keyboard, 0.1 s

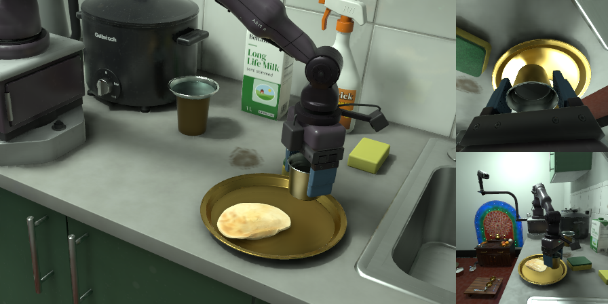R 158 483 805, 0 100 0, 36 0 -93, 67. Camera 552, 3 49 87, 100 -6 0

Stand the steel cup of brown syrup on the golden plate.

> f7 x10
